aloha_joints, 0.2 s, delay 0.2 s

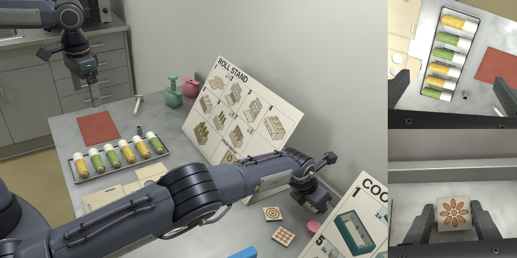R joints 14 67 8 38 -33 41 -172, 780 -349 898, 52 -8 -85, -15 -99 0, 48. L joints -17 9 0 94 -19 84 20, 401 194 1141, 0 0 -100, 0 100 0, 110. Torso joints 529. Base. Camera 111 -643 1610, 51 63 -58, 78 -63 -1
[-0.295, 0.149, 0.005, 1.647, -0.337, 1.460, 0.357, 1.00, 0.240, 1.168, 0.142, 0.668, -0.578, 0.719, -2.995, 0.43, 0.529, 0.000, 0.000, 0.000]

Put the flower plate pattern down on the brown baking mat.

[-0.295, 0.149, 0.005, 1.647, -0.337, 1.460, 0.357, 1.00, 0.241, 1.169, 0.143, 0.666, -0.577, 0.722, -2.996, 0.32, 0.529, 0.000, 0.000, 0.000]
